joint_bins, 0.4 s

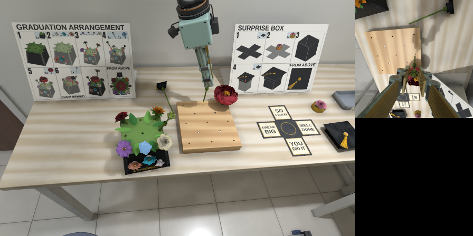R joints -5 46 104 -42 27 99, 862 -25 184, 18 -29 -94, 84 55 -1, 26. Torso joints 244. Base. Camera 340 -270 671, 50 35 -80, 63 -77 6

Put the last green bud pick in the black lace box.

127 117 137 129 127 74 15 128 128 128 128
